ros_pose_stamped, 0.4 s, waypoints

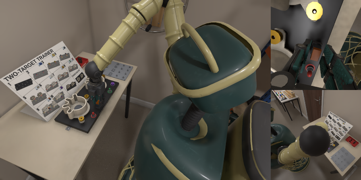R 522 -69 71, 0 0 -100, -98 -22 0, 31. Base. Camera 101 324 737, 31 -64 -70, -85 -51 9
pose: {position: {x: 0.5215, y: -0.0692, z: 0.0714}, orientation: {x: -0.781, y: 0.625, z: 0.001, w: 0.000}}
gripper: {position: 0.0309}
base: {forward: 0.0000, left: 0.0000, turn_left: 0.000}

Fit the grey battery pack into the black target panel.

pose: {position: {x: 0.5201, y: -0.0702, z: 0.0969}, orientation: {x: -0.783, y: 0.622, z: 0.001, w: 0.001}}
gripper: {position: 0.0339}
base: {forward: 0.0001, left: 0.0002, turn_left: 0.000}
